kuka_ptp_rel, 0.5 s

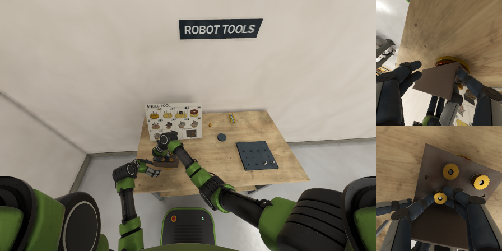R joints -39 22 75 38 -84 108, 456 175 72, 0 0 -100, 37 -93 0, 16, tips 0 -17 145, 12 16 146, -12 16 146. L joints 21 -23 121 20 -64 -148, 393 210 87, 17 -61 -77, 76 58 -29, 70, tips 0 44 145, 12 -42 146, -12 -42 146. Torso joints 707. Base. Head 0 52. Camera 109 2 887, 62 0 -78, 0 -100 0

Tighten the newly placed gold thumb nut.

R: PTP_REL {A1 -1.68, A2 -3.57, A3 5.27, A4 -8.57, A5 12.12, A6 22.26}
R: GRIP(0.8)
R: SET_thumb({thumb_x 0.0, thumb_y 1.4, thumb_z -0.1})
R: SET_index({index_x 0.0, index_y -1.4, index_z 0.0})
R: SET_middle({middle_x 0.0, middle_y -2.2, middle_z 0.2})
L: GRIP(69.6)
